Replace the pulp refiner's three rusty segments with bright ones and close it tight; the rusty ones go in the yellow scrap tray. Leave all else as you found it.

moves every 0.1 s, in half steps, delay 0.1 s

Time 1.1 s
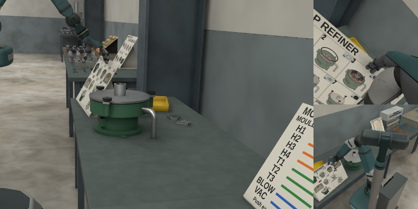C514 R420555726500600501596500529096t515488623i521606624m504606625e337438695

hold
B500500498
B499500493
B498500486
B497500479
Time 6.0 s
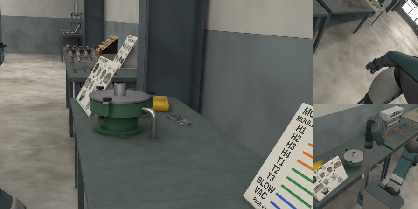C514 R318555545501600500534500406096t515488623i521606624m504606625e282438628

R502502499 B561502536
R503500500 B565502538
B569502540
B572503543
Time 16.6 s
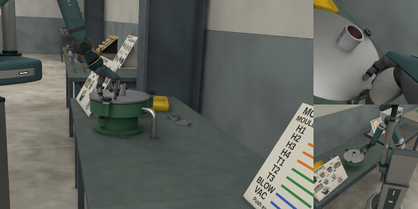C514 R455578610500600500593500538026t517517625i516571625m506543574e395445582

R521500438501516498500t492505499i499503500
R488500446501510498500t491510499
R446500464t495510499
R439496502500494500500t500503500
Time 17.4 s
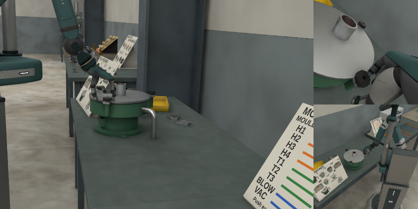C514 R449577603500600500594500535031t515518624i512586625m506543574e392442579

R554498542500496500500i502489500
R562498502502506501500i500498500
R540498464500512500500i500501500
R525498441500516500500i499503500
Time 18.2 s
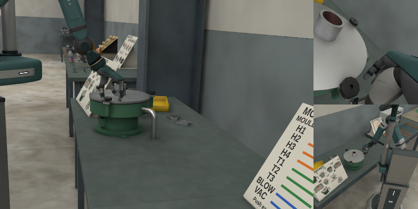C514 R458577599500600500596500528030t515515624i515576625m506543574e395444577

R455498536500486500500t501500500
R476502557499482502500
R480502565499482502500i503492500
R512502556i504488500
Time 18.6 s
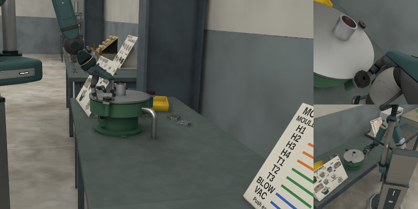C514 R449577603500600500594500535031t514519624i512586625m506543574e392442578

R554500535i502489500
R561502500500506500500i500498500
R538502464500512500500i499501500
R524498443501516498500i499503500
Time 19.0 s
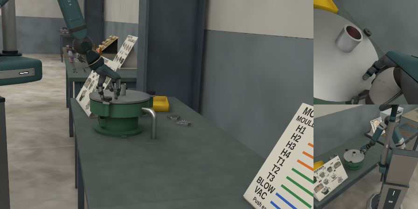C514 R456577610500600499593501538027t518516624i516573625m506543574e395445581

R520500437501516498500t491506500
R485500447500510500500t490511499i500501500
R444500464t494511499
R435498499500494500500t499503500
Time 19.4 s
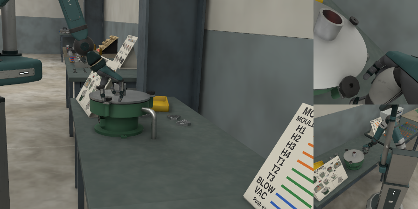C514 R457577599499600500596501528028t515516624i515576625m506543574e395444577

R455500536501488498500t502499500
R473500559500482500500
R477500568499482502500i503492500
R506498562499488502500i504486500
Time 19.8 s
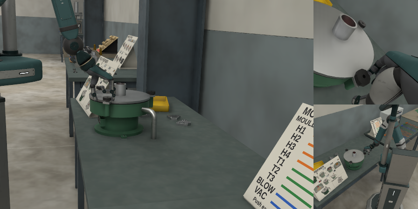C514 R449577602501600500594499534032t514519624i512587625m506543574e392442578

R547498546i502487499
R559500506502504501500i500497500
R544500466500512500500i499501500
R529496442500516500500i499503500
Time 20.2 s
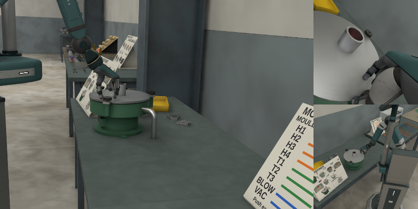C514 R455577611500600500592500538025t515518624i516573625m506543574e394445582

R521496438501516498500
R488498444501510498500t491508500
R448500459t494510500
R440500496498496499500t498504500
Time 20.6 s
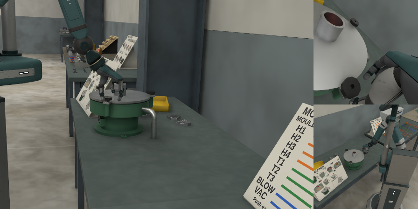C514 R457577599500600500596500528029t515515624i515576625m506543574e395444577

R460502534500488500500t501500500
R476502557500482500500
R479502567499482502500t502499500i503493501
R511502560499488502500i503488501
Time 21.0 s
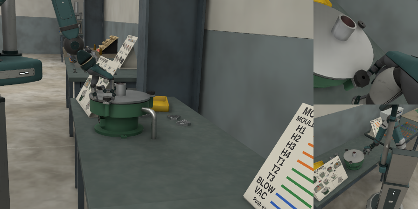C514 R449576603501600500594499534031t514518624i512586625m506543574e391442578

R552502541i502488500
R558504501500504500500i500497500
R538502464500512500500i500501500
R525498441500516500500
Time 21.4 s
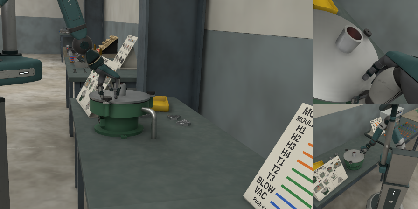C514 R455577610500600499592500538026t517517625i516573626m506543574e395445582

R520498435501516498500t491504500
R488500446501510498500t490510499
R446500464t494510499
R437498499500494500500t499503500
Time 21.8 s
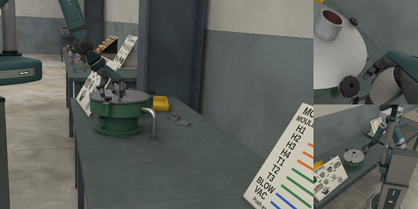C514 R457577599500600500596500528028t515516625i516575626m506543574e395444577

R459500538500488500500t502499500
R475502561499482502500
R478502571499482502500
R508500563499488502500i503488499
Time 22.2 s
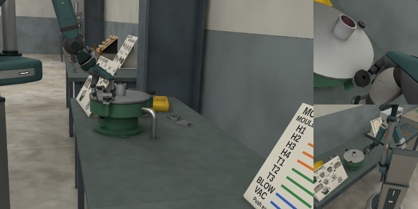C514 R449577603500600500594499534031t515518624i513586626m506543574e392442578

R550498543i502489499
R558498503502506501500i500498500
R536500465500512500500i500502500
R520498441501516498500
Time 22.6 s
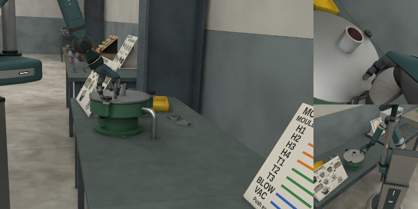C514 R455577611499600500593501538026t515518624i516573625m506543574e394445582

R516498434501516498500t493502500
R488498444t490507499
R450498457498504499500t493509499
R451496474t499503500
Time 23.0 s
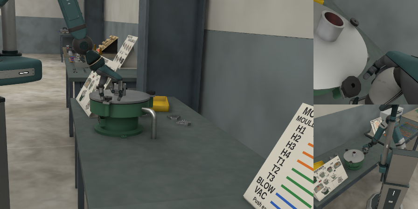C514 R457577599500600501596500528029t515516624i516576625m506543574e395444577

R478498489500502500500t502500500
hold
hold
R488500524500492500500
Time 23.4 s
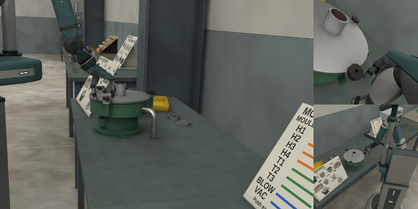C514 R450576596500600500596500527026t515518624i516576625m506543574e392442575

R479500548500486500500
R475500561500482500500
R474500570499482502500i503491500
R508500561499488502500i503486501
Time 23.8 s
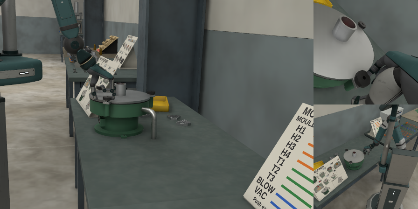C514 R449576603500600500594500534032t515518624i513587625m506543574e391442578

R552498541i501488500
R563502501500506500500i500498500
R543502463500512500500i499502500
R527500439501516498500
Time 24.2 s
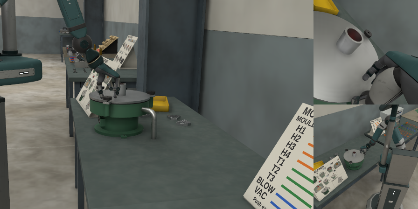C514 R455576611499600500593501538025t515518624i516573625m506543574e394444581

R520500435501516498500t492503500i500502500
R489502442501510498500t490509500
R447502461t493511500
R435498499498494499500t498504500
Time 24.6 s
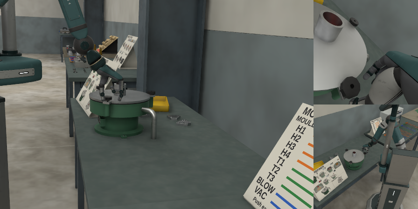C514 R457577599500600500596500528029t515515624i515576625m506543574e395444577

R455498536500486500500t501500500
R475502559500482500500
R481502567499482502500i503492500
R511500558i503487500
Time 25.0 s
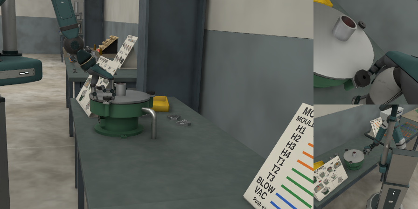C514 R449576603501600500594499535031t514519624i513586625m506543574e391442578

R553498539i502488500
R561500500500506500500i500498500
R538500464500512500500i500502500
R523496440501516498500i499503500
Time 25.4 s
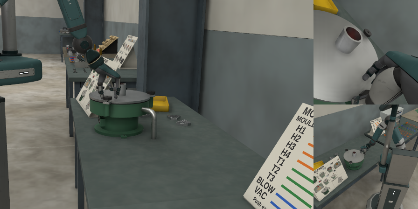C514 R455577610499600499593501538026t517517625i516573625m506543574e394445581

R519498433501516498500t491505500
R486500443501512498500t490510499
R443502461500504500500t495510499
R435498501498494499500t500502500
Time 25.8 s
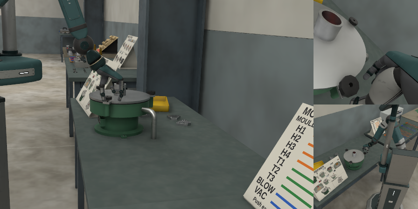C514 R457577598500600500596500528028t514517625i515576625m506543574e395444576

R458500539500486500500t502499500
R477502562500482500500
R480504571499482502500
R511502560499488502500i504487500
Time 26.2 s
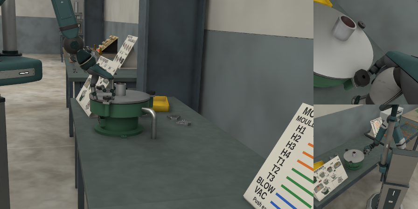C514 R449576603501600500594499534032t514519624i512587625m506543574e391442578

R554502536i502489499
R562500496500506500500i500498500
R541498462500512500500i499501500
R525494441501516498500i499502500
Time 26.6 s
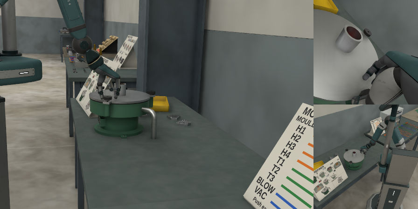C514 R455577610500600499593501538027t517516624i516573625m506543574e394445581

R521498439503516499500t494507500
R502500459504514501500t496511499i500501500
R472500481506512502500t499508499
R462496507510510501500t500502500
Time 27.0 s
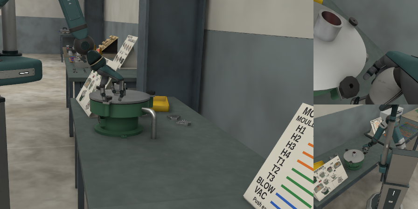C514 R458577599499600501596500527027t514517624i515575625m506543574e395444577

R473498527511508504500t501498500
R489500528508504502500
hold
hold
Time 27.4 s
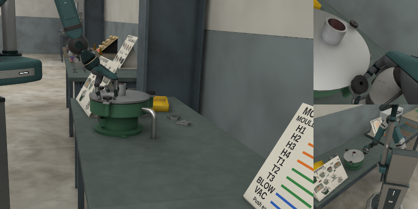C514 R453576603498600507598500522026t514518624i515576625m506543574e393443578

R498500499
hold
R500500500502504501500
R500500500506508502500
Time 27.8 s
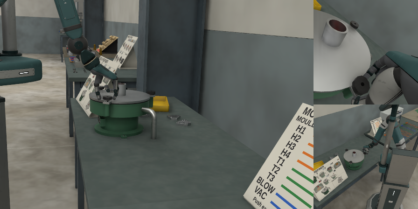C514 R453576603498600508598500522027t515518624i515576625m506543574e393443578

R500500500506508502500
R502500501506508502500t501505500i500496500
hold
R500500500i500496500
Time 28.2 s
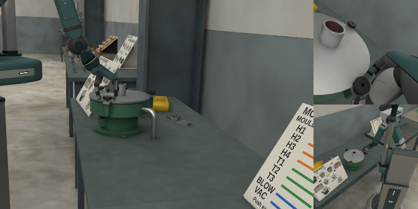C514 R453576604498599512599500517026t515519624i515575625m506543574e393443578

Rt500503500i500496500
Rt500503500i500496500
Rt500503500i500501500
Rt500502500i500497500
R500500500496494499500t501511498i502487497m500500498
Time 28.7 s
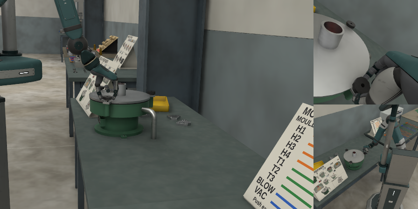C514 R453576604498599512599500516019t515523624i515572625m506543574e393443578

R499498502490484497500t502519495i503478494m500500497
R499498504483474495500t502522494i503477493m500500497
R498496506479466493500t502522494i503477493m500500497
R498496506479468493500m500500497
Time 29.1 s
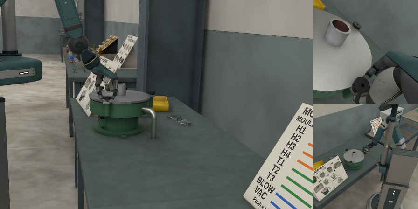C514 R453576604499600503596500529016t515525624i516569625m506543571e393443578

R499494504485478495500m500500497
R497486501494492498500m500500497
R498478499502502501500
R498474499508510502500t503522493m500500497
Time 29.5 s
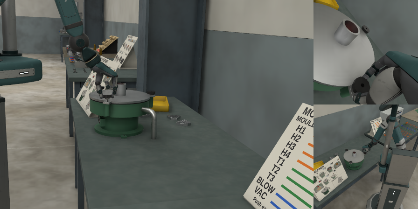C514 R453574604502600495591500541016t515525624i517569625m506543567e391442578

R500476500510514503500
R500484500508510502500
Rm500501498
hold
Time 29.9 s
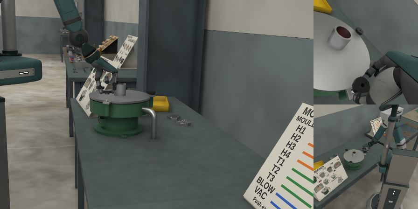C514 R452570604500600500594500534016t515525624i517569625m506543565e388440577

hold
R506490495500502500500
R516484488500504500500
R537504469500510500500t504522494i501477493m500501499
R559534451500516500500
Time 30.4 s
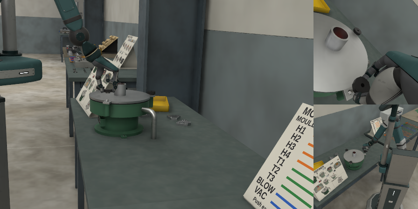C514 R454568603500600500594500533017t515525624i517569625m506544563e387439576

R580556437499518502500
R590562432498518499500
R590564434501518498500
R587566437501518498500
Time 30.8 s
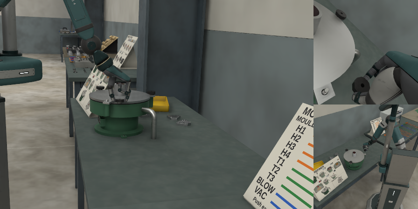C514 R469578592499600500598501521017t517525624i514569625m506545562e400447574

R584572438500516500500
R577582440500514500500
R557598453499510497500
R533608468499506497500
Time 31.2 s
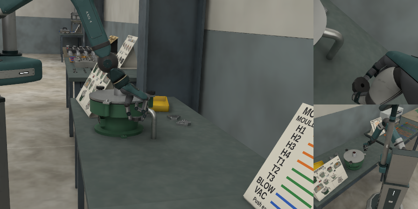C514 R486593581498600500600501510017t517525624i514569625m506545562e416463570

R515598484t501523493i504478493
R506578494
R499552497
R498534499t500517495i502483495
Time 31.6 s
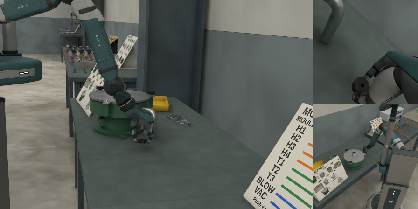C514 R490613577499600500600501507017t517525624i515569625m506545562e426479568

R498516499501500498500t500506499i500494499
Rt501499500i500501500
Rt501497500i500503500
Rt501495500i500505500
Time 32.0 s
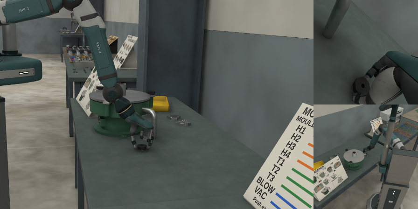C514 R490617577500600500600500507019t516524624i515570625m506545562e428483568

Rt499489500i500510500m500499505
Rt499492500i500508500m500498507
Rm500498507
Ri500501500m500500506
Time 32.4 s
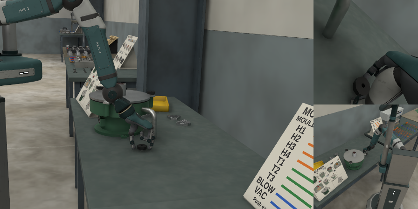C514 R490617577500600500600500507032t516515624i515579625m506544567e428483568

Rt499500500m500500505
hold
hold
R500484500
